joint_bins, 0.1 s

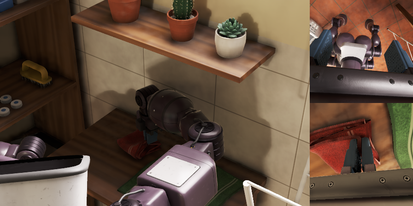R joints 105 69 -74 73 92 -84 92, 824 -354 847, -3 -2 -100, -90 -43 4, 6. L joints 94 36 -49 126 78 -115 101, 530 6 902, 0 0 -100, 0 -100 0, 94. Torso joints 93. Camera -579 -221 1988, 81 -9 -57, -12 -99 -2

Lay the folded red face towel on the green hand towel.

127 128 128 127 128 129 127 11 128 128 128 128 128 128 128 255 128
